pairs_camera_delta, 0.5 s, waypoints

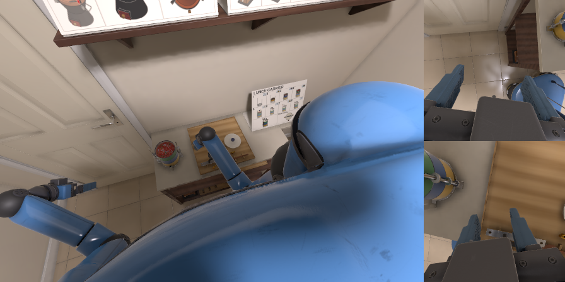R -72 25 869, -22 24 94, 78 -54 32, 49. L -575 196 645, -1 8 100, 100 -1 1, 94. Base. Camera 935, 0 -50 -87

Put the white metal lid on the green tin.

R: position x=+176 y=-40 z=+95 rotation rx=-0.6 ry=+9.3 rz=+14.2 | L: position x=+0 y=+0 z=+0 | base forward=+0 left=+0 turn_left=+0.0
